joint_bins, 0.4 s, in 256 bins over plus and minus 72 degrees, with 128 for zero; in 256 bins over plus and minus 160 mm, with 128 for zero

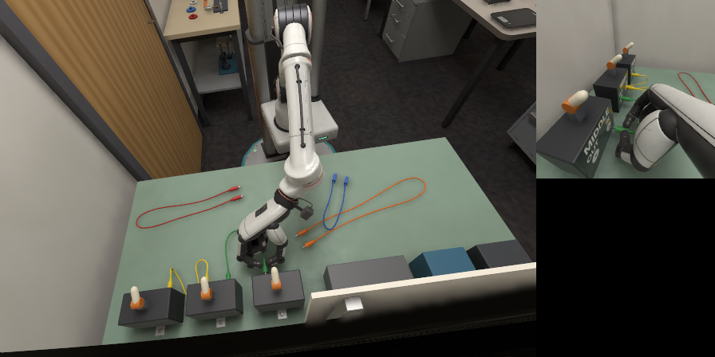R joints 15 20 98 -71 49 124, 717 -303 32, 56 -11 -82, -20 -98 0, 0, tips 24 51 154, 26 78 156, 10 64 89, -15 60 80, -31 59 73. Torso joints 287. Base. Camera 927 -283 748, -56 8 -82, 27 96 -9

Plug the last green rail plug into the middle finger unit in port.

128 130 126 129 128 127 1 128 128 128 128 128 128 128 128 128 128 128 128 128 128 128 128 128 128 128
